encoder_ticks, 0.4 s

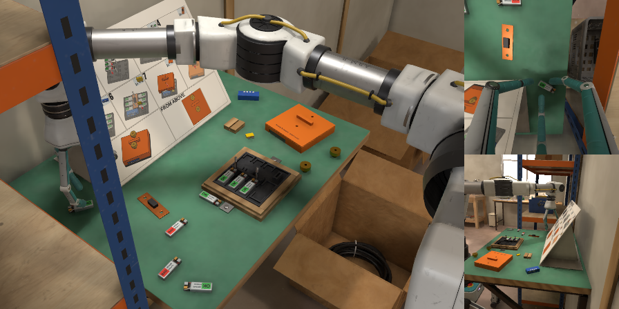R joints 98 8 -89 46 -89 93 165, 697 22 897, -1 0 -100, 60 80 0, 40, tips 0 -26 199, 22 13 200, -23 13 200. Torso joints 272. Camera 94 429 1582, 40 -63 -66, -85 -53 -1
3167,2138,1031,2575,1034,3100,3925,40,0,-26,199,22,13,200,-23,13,200,272

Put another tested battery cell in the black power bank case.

3149,2126,1026,2546,1025,3080,3907,40,0,-26,199,22,13,200,-23,13,200,272
